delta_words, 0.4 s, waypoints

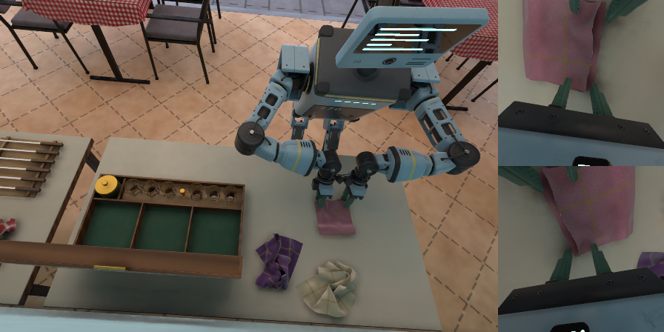R 355 996 418, 4 94 -34, -5 -34 -94, 36. L 468 998 421, -8 94 -33, 5 33 94, 36. Base. Camera 1022, 5 86 50, 100 -6 0

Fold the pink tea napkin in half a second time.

R up 2 tipaway 1 L up 2 away 2 tipaway 0 B501500500
